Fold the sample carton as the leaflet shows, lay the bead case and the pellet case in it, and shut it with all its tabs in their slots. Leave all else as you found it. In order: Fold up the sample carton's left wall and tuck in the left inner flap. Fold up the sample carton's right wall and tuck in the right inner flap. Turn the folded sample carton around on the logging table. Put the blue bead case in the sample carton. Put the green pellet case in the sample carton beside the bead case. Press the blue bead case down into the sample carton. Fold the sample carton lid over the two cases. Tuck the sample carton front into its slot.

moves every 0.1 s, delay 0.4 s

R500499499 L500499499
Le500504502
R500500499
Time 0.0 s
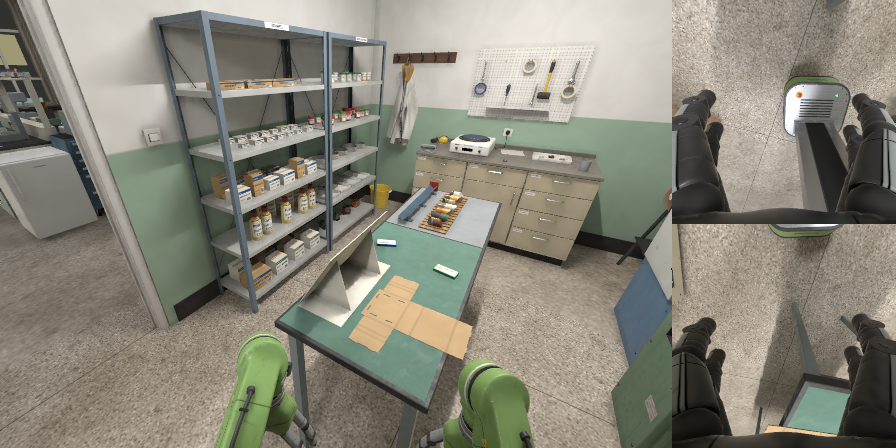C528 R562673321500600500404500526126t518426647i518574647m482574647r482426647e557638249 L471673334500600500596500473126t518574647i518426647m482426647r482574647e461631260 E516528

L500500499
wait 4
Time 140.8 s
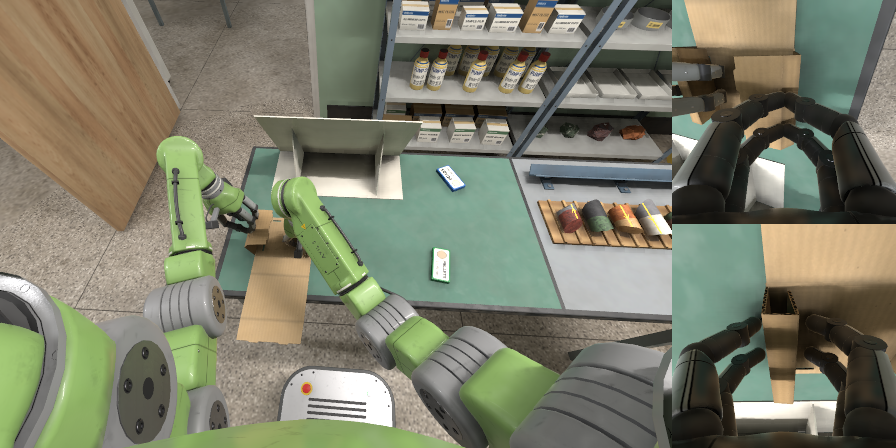C558 R483682351501599517400500504042t518471647i518529647m482529647r482471647e528637280 L445669354528596498404528505000t518505646i518495646m482495646r482505646e447617282 E504558

Lt500488494i500517491m500518491r500481490
Li500519490m500519490r500480489
Lt500487494i500520490m500521489r500479489
Ri500509503 Lt500486493i500521489m500522488r500477488
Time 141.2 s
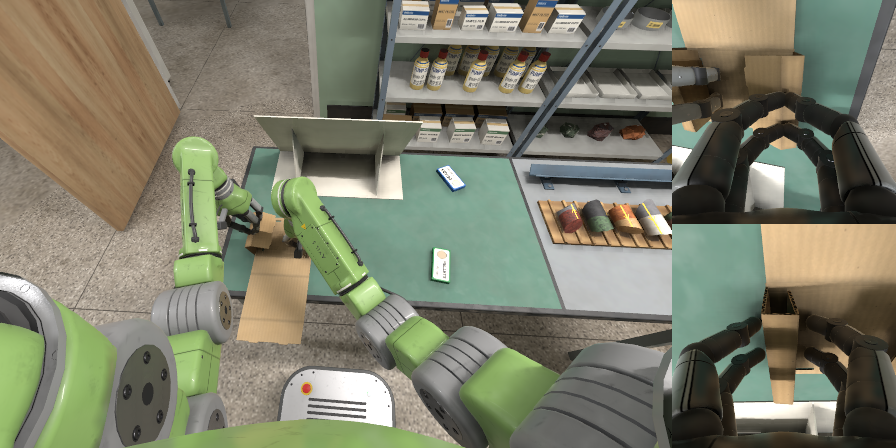C558 R483682350501599517400500504042t518471647i518529646m482529647r482471647e528637280 L446670354520598499402520505000t518506646i518495646m482495646r482505647e450618280 E504558

R502507498 L503504499499501503500t500485492i500522488m500523487r500476487
L504506499500501506500t500484492i500523487m500524486r500475486
L504507498500500507500t500483491i500525486m500526485r500474485
L503507498500500507500t500482490i500526485m500527484r500473484
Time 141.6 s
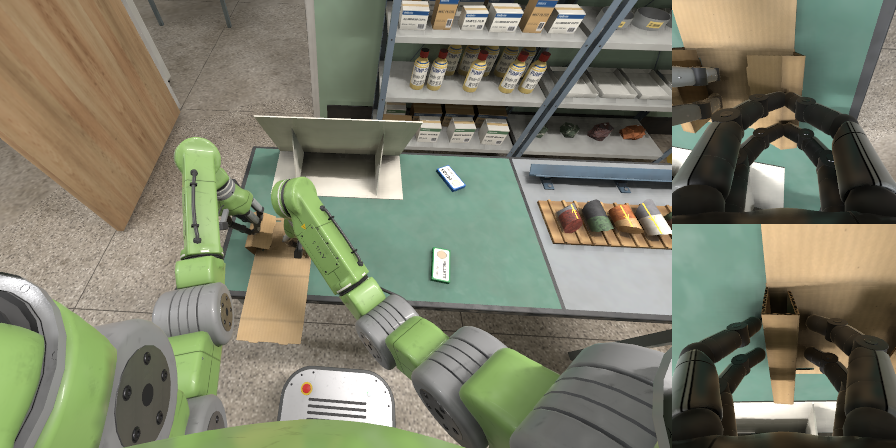C558 R483682350501599517400500504043t518471647i518529646m482529647r482471647e528637280 L446670354520598499402520505000t518506646i518495646m482495647r482505647e450619280 E504558

L503507499499500506500i500527484m500528483r500472483
L503506499499500504500t500481489i500528482m500529482r500471482
L502505499500500503500i500529482m500530481r500470481
L501504498500500501500t500481489
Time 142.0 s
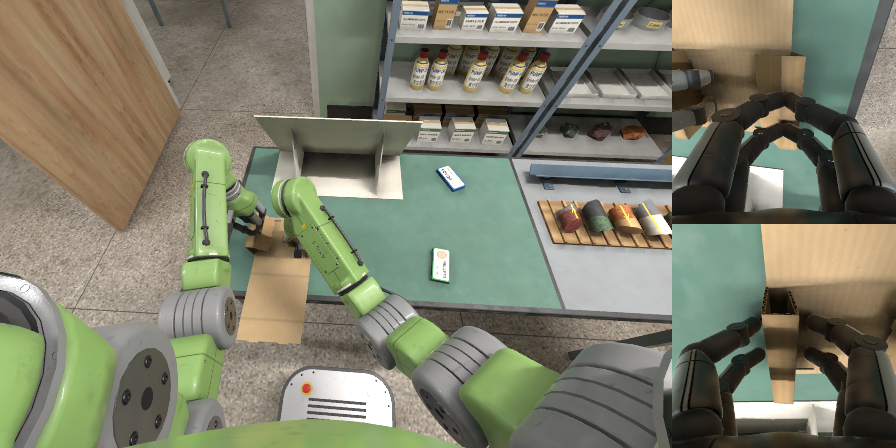C558 R483682351501599517400500504042t518471647i518529647m482529647r482471647e528637280 L447672354511599499401511505000t518505646i518495646m482495647r482505647e451620279 E504558

L501502499500500499500t500487493i500521488m500521488r500479488
L500500499499500498500t500496498i500508496m500509496r500492496
L499499499499500497500t500508501i500492500m500492500r500508500
L499499499t500503501i500496500m500497500r500504500
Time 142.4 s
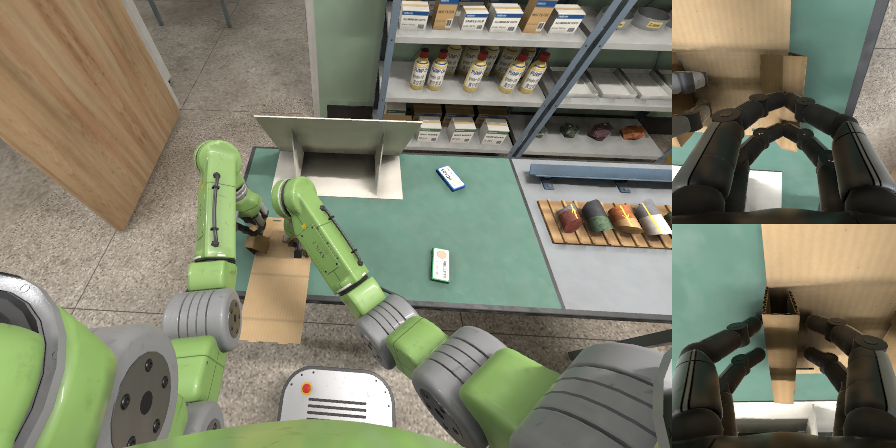C558 R483682351501599517400500504043t518471647i518529647m482529647r482471647e527637280 L447672354506600499400506505000t518505646i518495646m482495646r482505646e452621279 E504558

L499500499500500498500t500508500i500492500m500492500r500509500
L499502499500500497500t500513501i500489501m500489501r500514501
L500505499500500496500t500521500i500484500m500484500r500522500
L501507498499500496500t500523500i500485500m500485500r500525500
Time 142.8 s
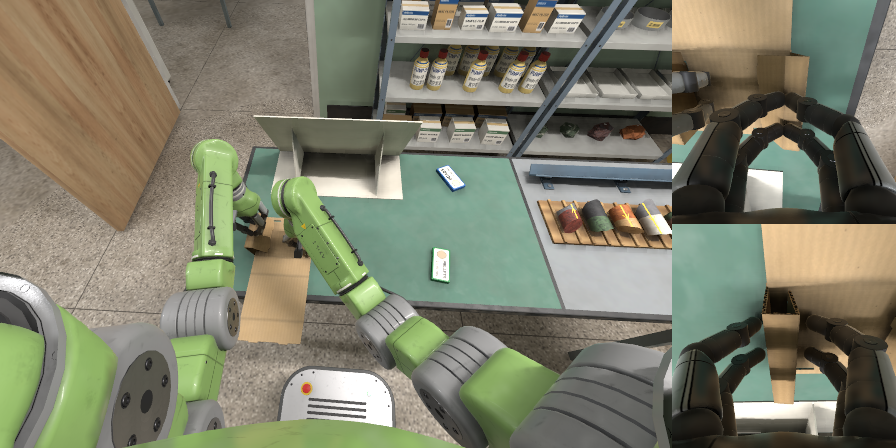C558 R483682350501599517400500504043t518471647i518529647m482529647r482471647e528637280 L447672354509600498401509505001t518509646i518491646m482491646r482508646e452620279 E504558

L502508498499500497500t500518499r500521500
L503509499t500504500r500516500
Ri500508502 L504507499500500501500t500495500
L505505499500500504500t500493501r500503501
